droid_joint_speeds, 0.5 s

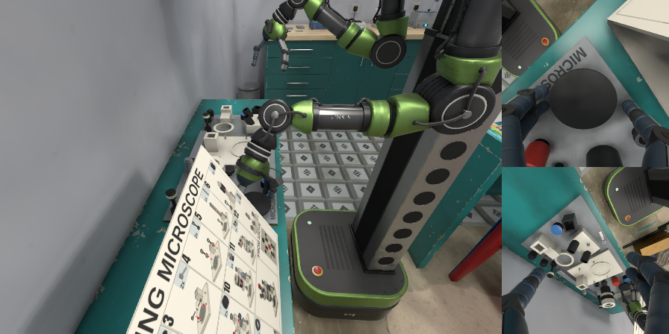R joints 20 -20 141 9 -78 -162, 390 -263 1024, 17 30 -94, -87 49 0, 109, tips 0 -64 145, 12 63 147, -12 63 147. L joints -4 -13 101 -33 -64 -122, 422 253 810, 0 0 -100, 70 72 0, 99, tips 0 59 145, 12 -57 146, -12 -57 146. Torso joints 714. Base. Camera 394 696 1279, 6 -78 -62, -100 -6 -2

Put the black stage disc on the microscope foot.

[0.00, 0.00, 0.00, 0.00, 0.00, 0.00, 0.13, 0.000, 0.000, 0.000, 0.000, 0.000, 0.000, 0.000, 0.000, 0.000, 0.00, -0.01, 0.04, 0.01, -0.03, -0.01, 0.47, 0.000, -0.040, -0.002, 0.000, 0.035, 0.000, 0.000, 0.035, 0.000, 0.000, 0.000, 0.000, 0.000]
